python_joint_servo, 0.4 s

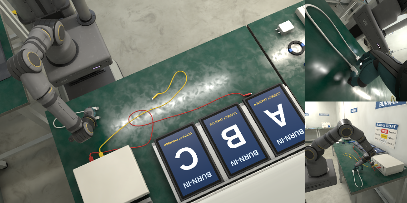R joints 28 49 31 98 -8 75 -167, 381 16 790, 3 17 -98, -98 18 1, 13, tips 14 21 90, 14 57 91, 5 37 62. Torso joints 514. Base. Camera 869 174 2081, -33 8 -94, 40 91 -7
arm.servo_j([0.489, 0.855, 0.540, 1.711, -0.143, 1.300, -2.914])
arm.gripper.move(0.013)
arm.move_thumb(0.014, 0.021, 0.090)
arm.move_index(0.014, 0.057, 0.091)
arm.move_middle(0.005, 0.037, 0.062)
torso.move(0.514)
base.move(0.000, 0.000, 0.000)

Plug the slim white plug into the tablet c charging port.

arm.servo_j([0.518, 0.901, 0.576, 1.705, -0.192, 1.282, -2.886])
